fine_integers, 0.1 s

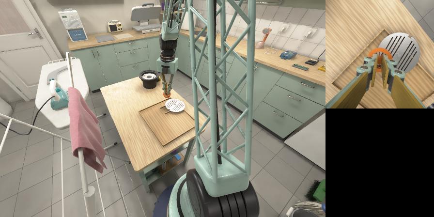R 656 -247 143, -2 0 -100, -78 -62 2, 10. Camera 49 167 687, 60 -37 -71, -53 -85 0
65612,-24661,14252,28195,-13619,-248,1004

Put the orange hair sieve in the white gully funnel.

71161,-24948,15005,28279,-13641,34,46
